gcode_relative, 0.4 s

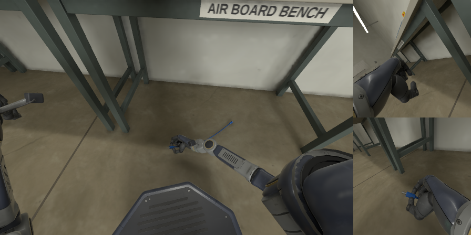R 444 -58 183, -9 75 -66, 99 12 0, 2, tips 18 35 105, 19 57 107, 6 45 62, -10 43 56, -22 42 51. L 480 414 595, 47 32 -82, -67 -47 -57, 9, tips 18 -30 106, 18 -64 108, 7 -43 75, -10 -40 66, -22 -39 60. Base. Head -12 52. Camera 105 -15 902, 60 -13 -79, -21 -98 0

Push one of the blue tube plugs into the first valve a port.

T1 G91 G1 X1.4 Y7.6 Z93.8 A11.4 B1.6 C0.2 S0.0
T1 M100 (thumb) -1.2 -4.7 3.8
T1 M100 (index) -1.4 4.3 3.7
T1 M100 (ring) 0.1 1.0 -0.6
